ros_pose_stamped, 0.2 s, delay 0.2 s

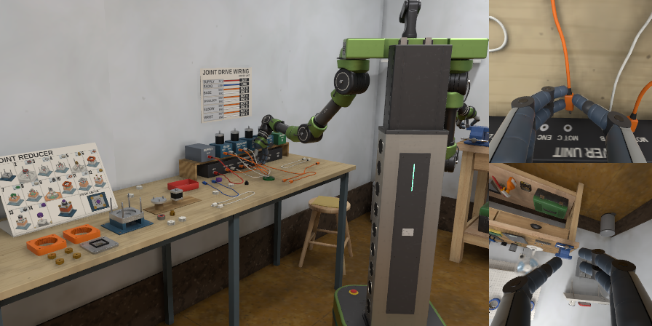R 494 -494 1092, 69 -41 -60, 33 91 -23, 24, tips 0 -21 145, 12 20 147, -12 20 146. L 519 631 855, 0 1 -100, -73 68 0, 6, tips 0 11 143, 12 -13 145, -12 -13 146. Base. Camera -1920 599 1443, 97 5 -24, 5 -100 0
right_pose: {position: {x: 0.4941, y: -0.4937, z: 1.0916}, orientation: {x: 0.105, y: 0.887, z: -0.181, w: 0.412}}
right_gripper: {position: 0.0244}
right_thumb: {thumb_x: 0.0000, thumb_y: -0.0212, thumb_z: 0.1451}
right_index: {index_x: 0.0115, index_y: 0.0201, index_z: 0.1465}
right_middle: {middle_x: -0.0115, middle_y: 0.0204, middle_z: 0.1464}
left_pose: {position: {x: 0.5187, y: 0.6315, z: 0.8552}, orientation: {x: -0.399, y: 0.917, z: 0.004, w: 0.004}}
left_gripper: {position: 0.0062}
left_thumb: {thumb_x: 0.0000, thumb_y: 0.0105, thumb_z: 0.1430}
left_index: {index_x: 0.0115, index_y: -0.0126, index_z: 0.1455}
left_middle: {middle_x: -0.0115, middle_y: -0.0131, middle_z: 0.1458}
base: {forward: 0.0000, left: 0.0000, turn_left: 0.000}

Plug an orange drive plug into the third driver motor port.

right_pose: {position: {x: 0.4940, y: -0.4937, z: 1.0916}, orientation: {x: 0.105, y: 0.887, z: -0.180, w: 0.412}}
right_gripper: {position: 0.0248}
right_index: {index_x: 0.0115, index_y: 0.0207, index_z: 0.1466}
right_middle: {middle_x: -0.0115, middle_y: 0.0201, middle_z: 0.1466}
left_pose: {position: {x: 0.5347, y: 0.6491, z: 0.8530}, orientation: {x: -0.376, y: 0.926, z: 0.011, w: 0.033}}
left_gripper: {position: 0.0000}
left_thumb: {thumb_x: 0.0000, thumb_y: 0.0009, thumb_z: 0.1390}
left_index: {index_x: 0.0115, index_y: -0.0045, index_z: 0.1423}
left_middle: {middle_x: -0.0115, middle_y: -0.0030, middle_z: 0.1418}
base: {forward: -0.0001, left: 0.0000, turn_left: 0.000}
